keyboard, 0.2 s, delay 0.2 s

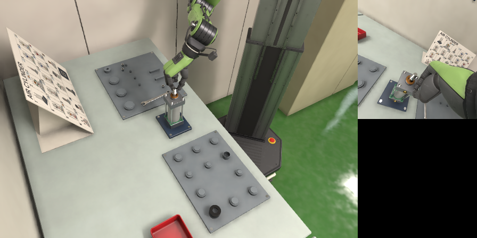R 14 721 743, 6 100 -3, -94 4 -34, 0, tips 14 37 123, 16 54 126, 6 44 68, -10 41 60. Base. Camera 881, 2 77 64, 100 -3 0

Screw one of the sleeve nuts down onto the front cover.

> k2 e8 l2 middle 0 0 -1 ring 0 1 -1
